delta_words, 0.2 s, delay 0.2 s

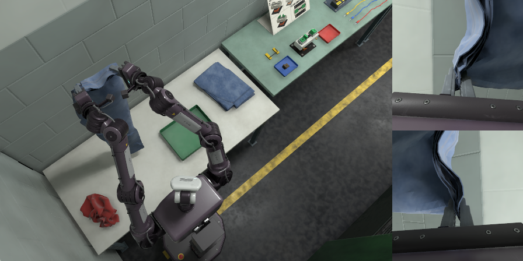R -320 1142 705, -81 29 51, -20 -95 23, 7. L -450 1142 613, -53 32 79, 19 95 -25, 8. Base. Camera 2206, 1 93 36, 100 -1 0

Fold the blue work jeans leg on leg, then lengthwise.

R right 0 tipaway 0 close 2 L up 1 tipaway 0 close 2
